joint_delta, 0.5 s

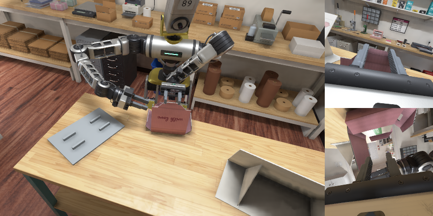R joints 88 60 -97 105 -23 48 98, 423 -86 126, -4 94 -34, -100 -5 0, 34. L joints 127 0 -133 127 -157 107 -37, 475 36 215, 99 4 15, 4 -100 1, 47. Torso joints 348. Base. Camera 1106 27 750, -73 -4 -68, -11 99 7

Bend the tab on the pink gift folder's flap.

R421399591312691589369501 L497499502498508498496495 B500500500
